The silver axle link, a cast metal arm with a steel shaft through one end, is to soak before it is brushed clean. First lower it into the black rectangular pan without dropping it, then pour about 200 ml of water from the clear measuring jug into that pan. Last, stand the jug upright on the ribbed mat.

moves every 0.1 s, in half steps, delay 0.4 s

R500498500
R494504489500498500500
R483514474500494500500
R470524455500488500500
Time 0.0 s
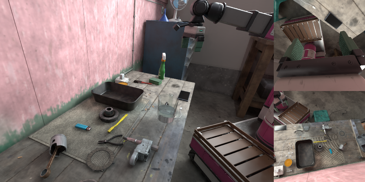C527 R572535453499600500464500593094e596491451

R461532441500482500500
R455540429500480500500
R452544421500478500500
R449546418500478500500
R448546421500478500500
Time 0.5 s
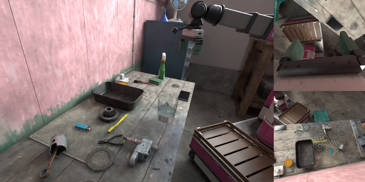C527 R566541443499600500455500589094e591495444

R446544423498478501500
R447546425498478501500
R448546423500478500500
R449546420500480500500
R451546419498480501500
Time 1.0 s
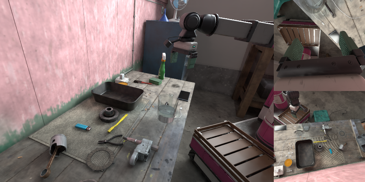C527 R552553422500600500438500578094e578506426

R451546419498478501500
R452546421500478500500
R448544423500478500500
R449544425498478501500
R448546423498478501500
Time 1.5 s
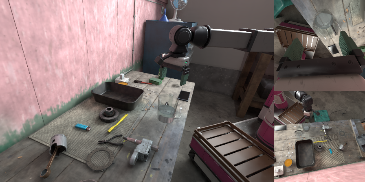C527 R540565403500600500425500566094e565517407

R451548424500480500500
R451550424500480500500
R454554427500480500500
R456560426498482501500
R460566433498488501500
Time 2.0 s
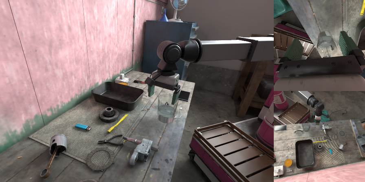C527 R527578383500600500414500550094e551528389

R465568442500490500500
R472562455500492500500
R478548465500494500500
R486528477
R494510489
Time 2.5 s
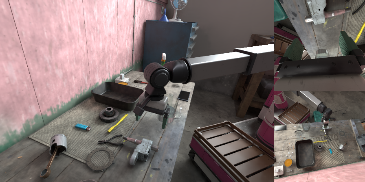C527 R515596363500600500407500537094e539543372

hold
hold
hold
hold
hold
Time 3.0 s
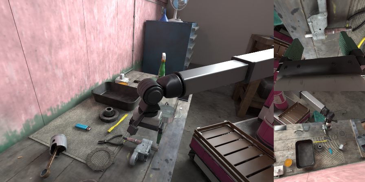C527 R513602359500600500406500535094e536550367

hold
R496510495
R492526490
R490544482500502500500
R491554480
R494556483500502500500
R497550491
R499538496
R499530498
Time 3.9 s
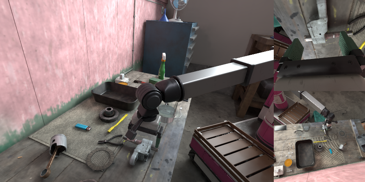C527 R511608357500600500407500536094e534557364

R500516500
hold
hold
hold
R500498500500500500460
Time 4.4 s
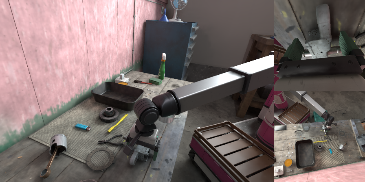C527 R511620355500600500407500536094e533566363

R500498500500500500460
R500498500500500500460
hold
R498498501500500500460
R498498501500500500460
R500498500500500500460
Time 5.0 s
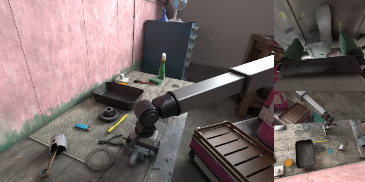C527 R511620355500600500407500536054e534566363

R500498500500500500490
R500486500500500500490
R500464500500500500490
R499434503
R496404508
R493394522
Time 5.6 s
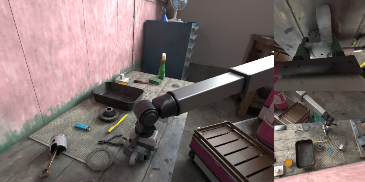C527 R511620355500600500407500536048e533566363

R488394538
R484402552
R479410562
R474432579
R470462597500502500500
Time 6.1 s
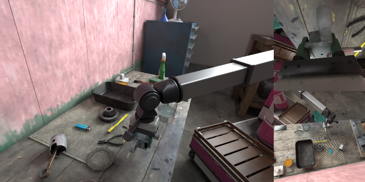C527 R509597359500600499407500536048e532546367

R467484607
R465494609
R465496607503502501500
R464494605
R464494603
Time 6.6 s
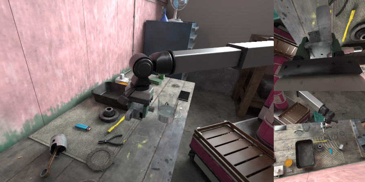C527 R503584378500600499407500537048e526534387

R462494606
R463496608500502500500
R463496608
R464494605
R465492603
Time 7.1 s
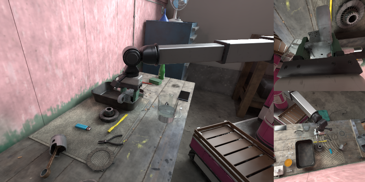C527 R493584406499600499407500538048e517534412

R465496603502502499500
R463502601
R465516596
R471536588
R478546571
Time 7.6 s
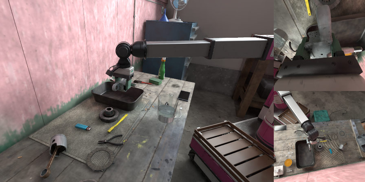C527 R484584434500600498408500539048e507534437

R483538555
R490522533
R496506514
hold
hold
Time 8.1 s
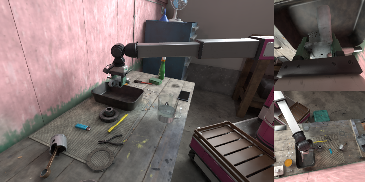C527 R476593457500600499408501539048e500543457

hold
hold
R501494496
hold
hold
hold
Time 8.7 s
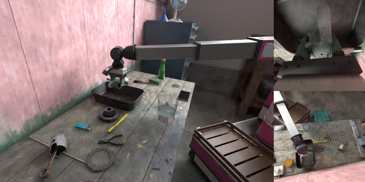C527 R475595460500600499408500539048e499544458

R502510499
R502528499
R500550500
R499562503
R500566500
R500556500
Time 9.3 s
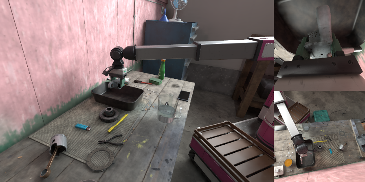C527 R475599460500600499408500539048e500547458

R499538498
R499524498
R499514498
R500508500
R502502499
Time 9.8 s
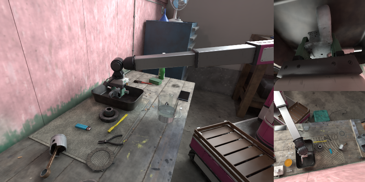C527 R475615460500600499408500539048e499562458

hold
hold
R500494500500500500500
hold
hold
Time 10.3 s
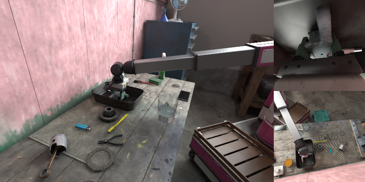C527 R475618460500600500408500539048e499565458

hold
R500498500500500500522
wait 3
R500490500
R500472500
R501448502
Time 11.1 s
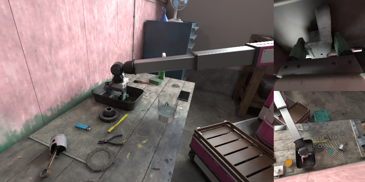C527 R475618460500600499408500539070e499565458

R504420501
R516402497498502501500
R533398491496502501500
R547402488495500504500
R559408486493500504500
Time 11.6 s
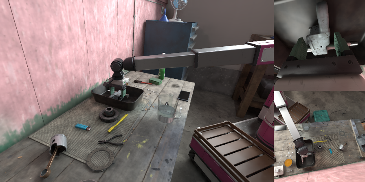C527 R475608460500600499408500539070e499555458

R572422482489500504500
R588446474485502505500
R600468470482502508500
R604480471480500509500
R603482473480500509500
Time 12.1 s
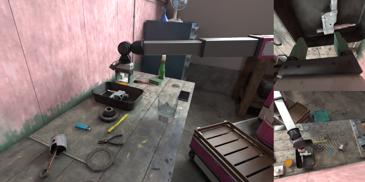C527 R488583457497600493408500540070e514533458

R604482475480500509500
R604482475480502509500
R605482473480502509500
R604484471478500510500
R605490473478500510500
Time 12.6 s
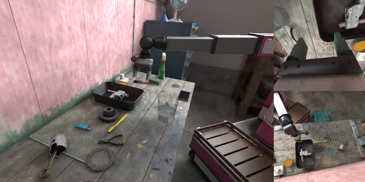C527 R515577450489596476409500541070e545529459

R599506475482500508500
R590532478484500508500
R574550483485500505500
R555546488489502504500
R535534492
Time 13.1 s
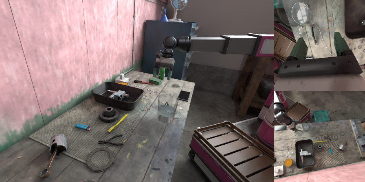C527 R545576443480588458409499542070e576530460

R518516496498500501500
hold
hold
hold
hold
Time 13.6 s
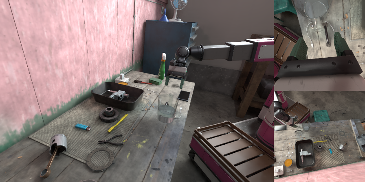C527 R556586440477584452409500542070e591541460

hold
R498500501
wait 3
R496514489502500499500
R490530478504500499500
R487546468506500498500
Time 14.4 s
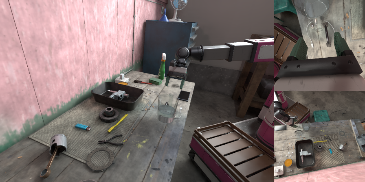C527 R555586441477584452409500542070e590541460

R488554466505500496500
R488550470
R488538479502500499500
R492528484
R495522487
R497512492
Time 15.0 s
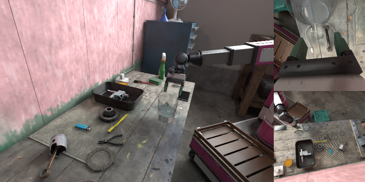C527 R552597433479587455409500542070e587550453

hold
hold
R500498500500500500460
R500500500500500500460
R500500500500500500460
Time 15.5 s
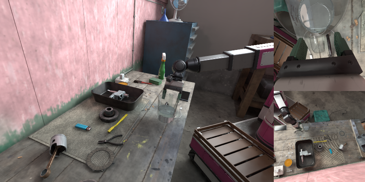C527 R551602431479587455409500542070e585555450

R500498500500500500460
R500498500500500500470
hold
R500496500
R500480500
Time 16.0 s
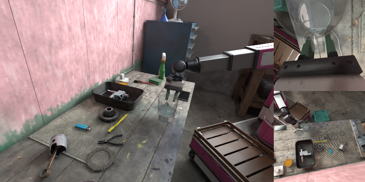C527 R551602431479587455409500542028e585555450

R498458501
R496436506498500501500
R490418514
R478414529493500504500
R464418542491500505500
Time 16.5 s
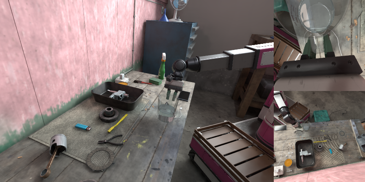C527 R551597431479587456409500542022e585551450

R448438558
R437460570497498503500
R433480576497498503500
R434494580
R435498581
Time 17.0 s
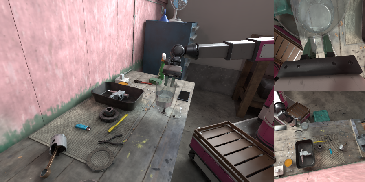C527 R542579442478585453409500542022e579536459

R435498581498500501500
R435498581
R435498577498498501500
R439498574
R444498566
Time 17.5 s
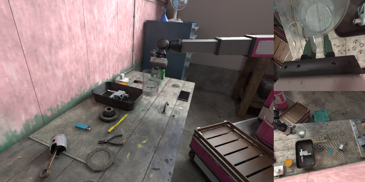C527 R526578461478585452409500541022e561535479

R454500552
R467500534
R482498517
hold
hold
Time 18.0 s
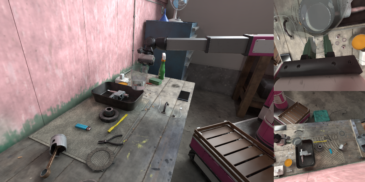C527 R510579480479585452408500540022e545536496

hold
R500494500497500503500
hold
R502492499500500500500
R501486502505500496500
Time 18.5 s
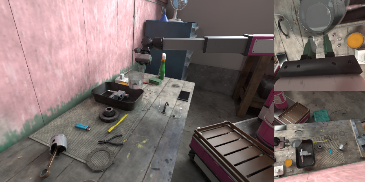C527 R509580482479585452408500540022e543536498

R502480506511500494500
R502476506515500495500
R503474503520500491500
R503470503526500489500
R501468504530500488500
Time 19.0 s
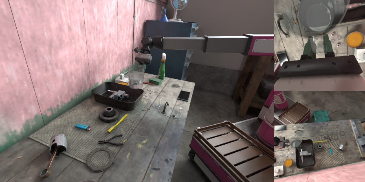C527 R509577483481589457408500540022e542533497

R501468502532500487500
R499470498533500485500
R499472496533500485500
R497476492531500485500
R496480489532500487500
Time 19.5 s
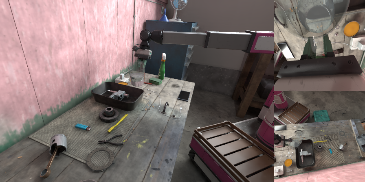C527 R509571484491598481408499540022e538523487

R495484487533500486500
R494486483533500485500
R492490482531500485500
R491492480532500487500
R491492480530500488500
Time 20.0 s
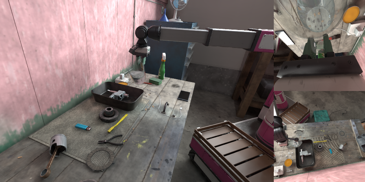C527 R509567482505599512408500540022e531519472

R491494480527500487500
R492498482523500488500
R494500481520500491500
R495498485517500494500
R496498489511500496500
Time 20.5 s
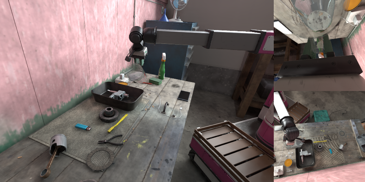C527 R507566477518590540408500540022e523522456

R497498492505500496500
hold
R499496498502500499500
hold
hold
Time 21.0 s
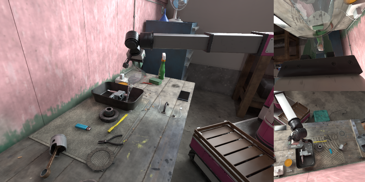C527 R505566474523583552408500540022e519526448

hold
hold
hold
hold
hold
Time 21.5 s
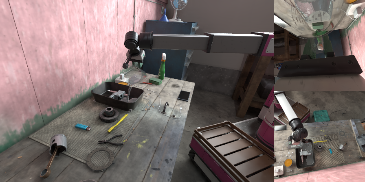C527 R505566474523582552408500540022e519526447

hold
hold
hold
hold
hold
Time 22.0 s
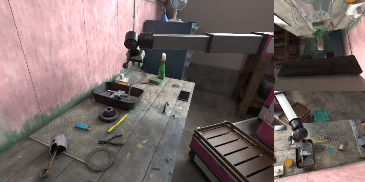C527 R505566474523582552408500540022e519526447

hold
hold
hold
R503496503496500501500
R505494509487500506500
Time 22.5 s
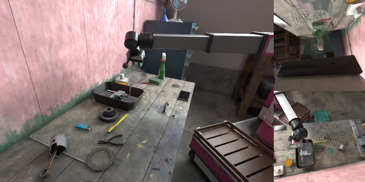C527 R505566474523582552408500540022e519526447

R508492516478500510500
R509492520472500512500
R510494522471500514500
R510496522471500514500
R508498516471500514500
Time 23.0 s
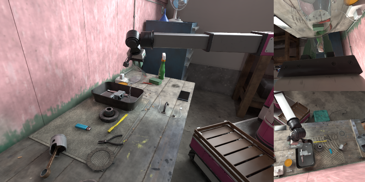C527 R506566477519589542408500540022e521523453

R507500514468500513500
R506504511468500513500
R506506511469500515500
R504508507469500515500
R504510507468500513500
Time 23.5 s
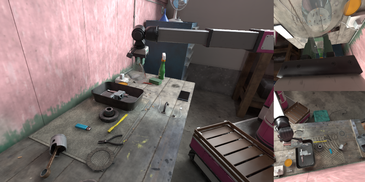C527 R508566481508598518408500540022e529519468

R501514504468500513500
R501516502469500515500
R500516500469500515500
R499518496469500515500
R498520494469500515500
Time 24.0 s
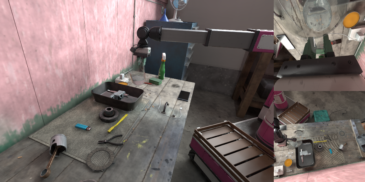C527 R509571484494599486408500540022e536521483

R497524492469500515500
R497520492470500512500
R496516493476500510500
R497510492486500507500
R499502496
